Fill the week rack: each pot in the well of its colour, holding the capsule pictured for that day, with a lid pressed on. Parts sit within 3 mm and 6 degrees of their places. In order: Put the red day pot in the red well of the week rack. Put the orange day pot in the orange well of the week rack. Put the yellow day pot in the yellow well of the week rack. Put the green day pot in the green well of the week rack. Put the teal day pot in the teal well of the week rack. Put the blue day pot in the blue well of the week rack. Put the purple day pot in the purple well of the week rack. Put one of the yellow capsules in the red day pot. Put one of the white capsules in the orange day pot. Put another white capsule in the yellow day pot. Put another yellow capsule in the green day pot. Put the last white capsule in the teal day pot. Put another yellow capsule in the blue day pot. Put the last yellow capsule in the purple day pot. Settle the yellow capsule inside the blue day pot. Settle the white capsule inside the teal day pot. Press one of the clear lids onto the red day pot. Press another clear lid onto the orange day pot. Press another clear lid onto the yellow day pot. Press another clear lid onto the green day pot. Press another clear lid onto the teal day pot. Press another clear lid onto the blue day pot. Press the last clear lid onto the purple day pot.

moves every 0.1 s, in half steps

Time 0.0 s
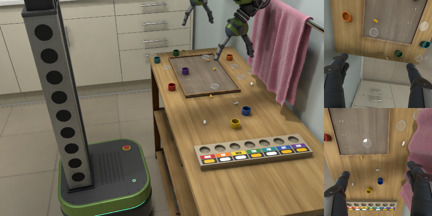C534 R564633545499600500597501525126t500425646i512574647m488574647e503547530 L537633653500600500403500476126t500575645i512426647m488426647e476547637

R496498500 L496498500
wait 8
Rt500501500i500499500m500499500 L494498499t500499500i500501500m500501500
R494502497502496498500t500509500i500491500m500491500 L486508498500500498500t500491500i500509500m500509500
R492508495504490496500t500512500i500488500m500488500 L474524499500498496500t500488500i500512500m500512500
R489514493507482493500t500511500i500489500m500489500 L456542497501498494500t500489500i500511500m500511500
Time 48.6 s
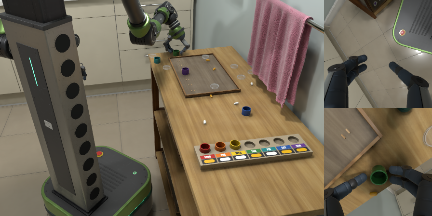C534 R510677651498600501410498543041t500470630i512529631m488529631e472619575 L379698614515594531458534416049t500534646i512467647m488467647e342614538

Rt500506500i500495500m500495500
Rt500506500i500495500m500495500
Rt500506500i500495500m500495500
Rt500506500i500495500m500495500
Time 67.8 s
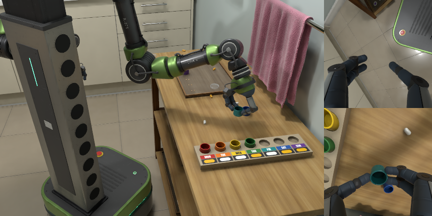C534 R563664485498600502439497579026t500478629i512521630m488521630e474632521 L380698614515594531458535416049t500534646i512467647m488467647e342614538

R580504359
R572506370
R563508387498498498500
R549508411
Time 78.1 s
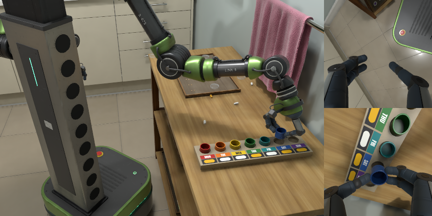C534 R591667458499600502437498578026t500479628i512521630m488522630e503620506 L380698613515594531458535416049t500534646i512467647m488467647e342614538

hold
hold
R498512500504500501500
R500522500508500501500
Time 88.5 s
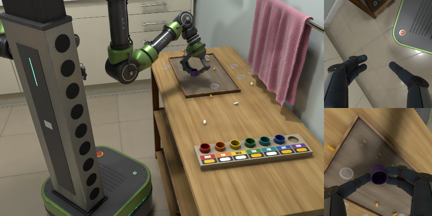C534 R529665566497600502418497557027t500479630i512523631m488521630e453633522 L379698614515594531458535416049t500534646i512467647m488467647e342614538

R577494365498530500500t500505497
R582496368498530500500
R586496368498528500500
R588498369498526498500
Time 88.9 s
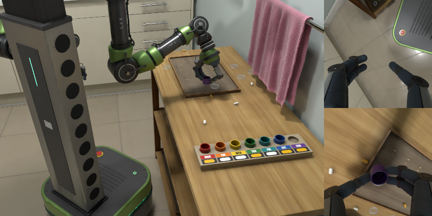C534 R541664546497600502428496569026t500479629i512523631m488521631e454634524 L379698614515594531458535416049t500534646i512467647m488467647e342614538

R590498369496524497500
R590498371496520497500
R592496371496518499500
R594496372498516500500
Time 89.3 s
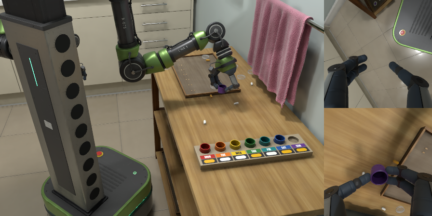C534 R553664528498600502435497576026t500479629i512523631m488521631e462634526 L380698614515594531458535416049t500534646i512467647m488467647e342614538

R596498372498512500500
R596498372498510498500
R594498372
R594498373498506498500
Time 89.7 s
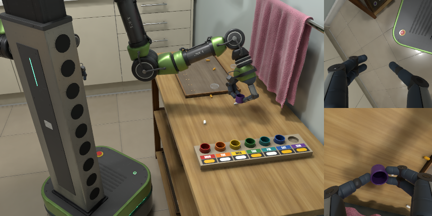C534 R568664509498600502440497580026t500479629i512523631m488521631e476632525 L380698614515594531458534416049t500534646i512467647m488467647e342614538

R596500374
R598500374
R596500374
R594500373500498498500
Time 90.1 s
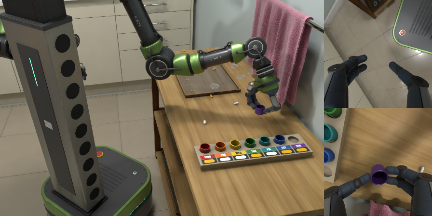C534 R584664488498600502441497581026t500479629i512523631m488521631e491627519 L380698614515594531458535416049t500534646i512467647m488467647e342614538

R594502373500496498500
R591504375500494498500
R584506386498494498500
R573506399498494498500
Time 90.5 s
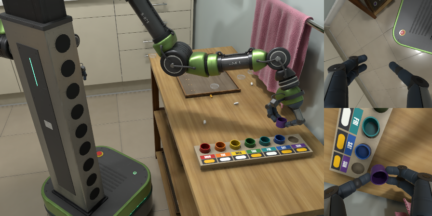C534 R597666469497600502439497579026t500479629i512523631m488521631e505619510 L380698613515594531458535416049t500534646i512467647m488467647e342614538

R558506420
R544506442
R526504464498498498500
hold
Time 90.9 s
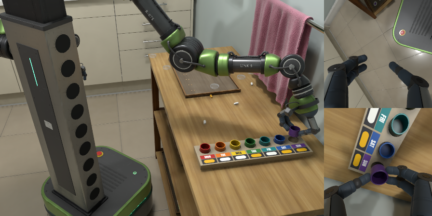C534 R604667460498600502438497578026t500479629i512523631m488521631e514612504 L380698613515594531458535416049t500534646i512467647m488467647e342614538

R505498495t500503499m500497498
Rt500503500
hold
Ri500496498m500498499
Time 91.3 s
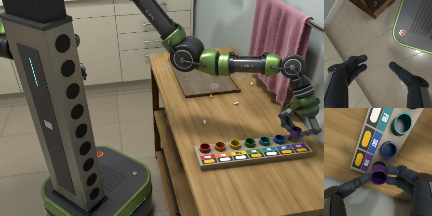C534 R605667459498600502437498578027t500478630i512522630m488521630e514612504 L380698614515594531458535416049t500534646i512467647m488467647e342614538

hold
hold
hold
R498496502
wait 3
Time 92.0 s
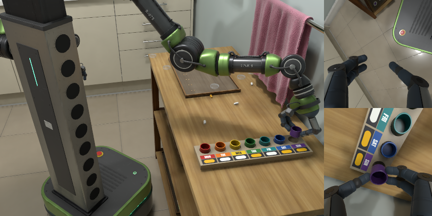C534 R605667460498600501437498578027t500478630i512522630m488521630e514612504 L380698614515594531458535416049t500534646i512467647m488467647e342614538

R497510504505500493500
R497522506510500487500
R495530505
R496528501
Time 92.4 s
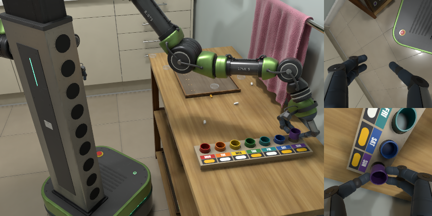C534 R605670460503600505437498578027t500478630i512522630m488521630e512613504 L380698614515594531458535416049t500534646i512467647m488467647e342614538

R498526502503500496500
R498522502
R498518502
R498514502i500498499m500499500
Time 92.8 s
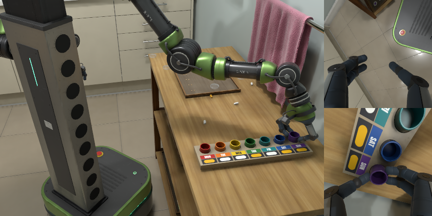C534 R604673460504600506437498578027t500478630i512522630m488521630e511614504 L380698614515594531458535416049t500534646i512467647m488467647e342614538

Rt500501499i500499500
R498506502t500499500i500501500m500501500
Rt500497501i500502500m500502500
Rt500496501i500503500m500503500
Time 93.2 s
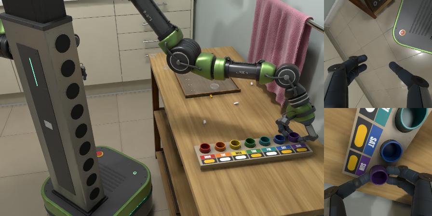C534 R605674460504600506437498578029t500477629i512524630m488523630e511614504 L380698614515594531458535416049t500534646i512467647m488467647e342614538

Rt500494501i500504500m500504500
Rt500488501i500508501m500508500
Rt500487500i500505500
Rt500488501
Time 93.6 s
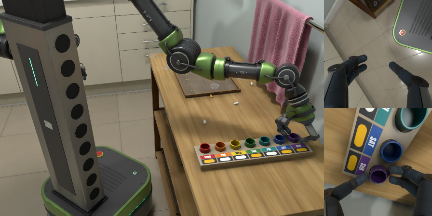C534 R605674460504600506437498578044t500469629i512530631m488530630e511614504 L380698614515594531458535416049t500534646i512467647m488467647e342614538

Rt500491501
hold
R498502500
R498500500t500497501
Rt500498502
Rt500499502
hold
Rt500500502
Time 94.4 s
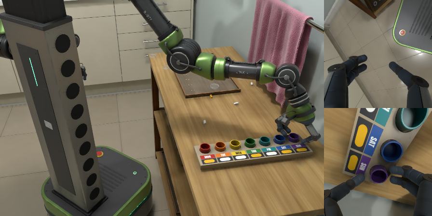C534 R605674460504600505437499578049t500465629i512531630m488531630e511614504 L380698614515594531458535416049t500534646i512467647m488467647e342614538

hold
Rt500501501
Rt500501501
R498496502
R495488503t500501500
R490474513502502500500t500502500
R482464523502504500500t500504499i500496500m500496500
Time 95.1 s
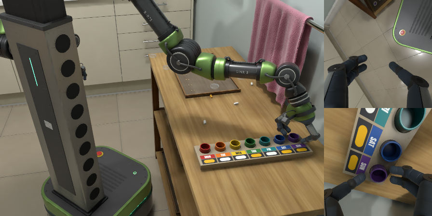C534 R604673461504600506437498578047t500467630i512531630m488531630e511614504 L380698613515594531458535416049t500534646i512467647m488467647e342614538

R464462547500510500500t500511499i500488500m500488500
R446468568500514502500m500488500
R432478594500516502500t500504499i500499500m500499500
R425486611499516504500t500505498i500497499m500498499
